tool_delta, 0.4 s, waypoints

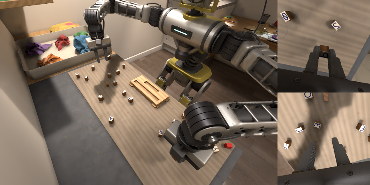R -194 387 609, 1 100 0, -86 1 -52, 35. L 128 422 126, -1 100 0, 65 0 -76, 19. Base. Camera 513, 1 73 68, 100 -2 0

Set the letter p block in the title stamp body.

R500500500 L548379492500501555481 B500500500
